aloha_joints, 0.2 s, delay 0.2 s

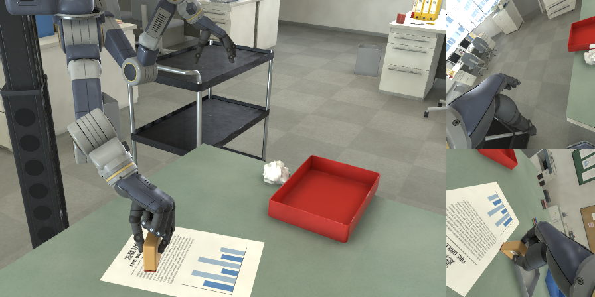R joints 86 46 -1 70 28 -83 -71, 209 -765 101, -10 -35 -93, 96 -28 0, 10, tips 15 29 125, 15 62 126, 6 45 63, -10 43 56, -22 42 51. L joints -51 61 6 88 -35 -115 22, 464 -94 267, 0 0 -100, -100 0 0, 96, tips 15 12 123, 21 -106 124, 4 -106 125, -13 -107 122, -28 -104 102. Torso joints 605. Camera 174 -1432 629, 21 87 -44, 97 -22 3
[-0.894, 1.057, 0.109, 1.531, -0.615, -2.013, 0.386, 1.00, 0.015, 0.012, 0.123, 0.021, -0.106, 0.124, 0.004, -0.106, 0.125, -0.013, -0.107, 0.122, -0.028, -0.104, 0.102, 1.501, 0.796, -0.014, 1.226, 0.488, -1.448, -1.242, 0.10, 0.015, 0.029, 0.125, 0.015, 0.062, 0.126, 0.006, 0.045, 0.063, -0.010, 0.043, 0.056, -0.022, 0.042, 0.051, 0.605]

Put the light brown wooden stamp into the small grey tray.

[-0.893, 1.057, 0.109, 1.532, -0.615, -2.014, 0.385, 1.00, 0.015, 0.012, 0.123, 0.021, -0.106, 0.124, 0.004, -0.106, 0.125, -0.013, -0.107, 0.122, -0.028, -0.104, 0.102, 1.437, 0.960, -0.010, 0.928, 0.287, -1.195, -0.982, 0.00, 0.016, 0.044, 0.120, 0.018, 0.048, 0.121, 0.006, 0.045, 0.063, -0.010, 0.043, 0.056, -0.021, 0.041, 0.051, 0.605]
